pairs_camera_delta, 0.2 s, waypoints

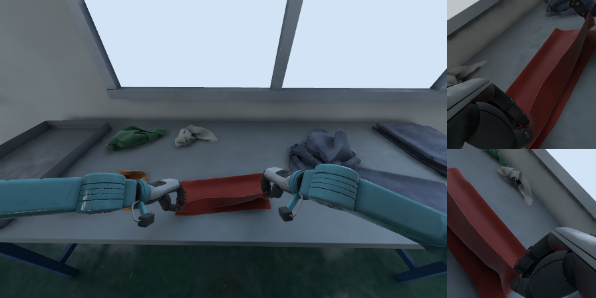R 143 142 473, -3 71 70, -34 -67 66, 0, tips 14 45 122, 22 54 125, 5 54 124. L -139 180 462, 19 80 57, -37 59 -71, 0, tips 15 -45 121, 20 -56 123, 4 -55 123. Base. Head 0 40. Camera 467, 0 -77 -64

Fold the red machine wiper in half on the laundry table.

R: thumb thumb_x=+4 thumb_y=+20 thumb_z=-9 index index_x=-2 index_y=-16 index_z=-8 middle middle_x=+0 middle_y=-6 middle_z=-3 | L: position x=+0 y=-1 z=+0 thumb thumb_x=+3 thumb_y=-17 thumb_z=-8 index index_x=+0 index_y=+15 index_z=-6 middle middle_x=+0 middle_y=+4 middle_z=-1 | base forward=+0 left=+0 turn_left=+0.0
